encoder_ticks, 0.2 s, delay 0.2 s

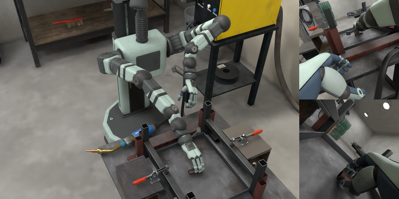R joints 108 -16 -9 37 9 -5 24, 812 -92 709, 52 3 -85, 85 -12 51, 16, tips 13 24 104, 17 53 106, 3 53 105, -11 53 102. L joints 138 36 64 133 47 19 24, 457 36 744, 13 -55 -82, -99 -12 -7, 55, tips 13 -5 105, 18 -73 106, 3 -73 105, -11 -73 102. Torso joints 384. Camera 1504 -648 1875, -67 32 -67, 44 90 -1
3275,1863,1942,2472,2149,1987,2316,16,13,24,104,17,53,106,3,53,105,-11,53,102,3617,2457,2771,3563,2586,2262,2322,55,13,-5,105,18,-73,106,3,-73,105,-11,-73,102,384

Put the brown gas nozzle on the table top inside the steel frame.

3273,1863,1942,2474,2148,1988,2316,18,13,23,104,17,55,106,3,55,105,-11,54,102,3616,2393,2763,3592,2626,2329,2455,49,13,-8,105,18,-71,105,4,-71,105,-11,-68,102,384
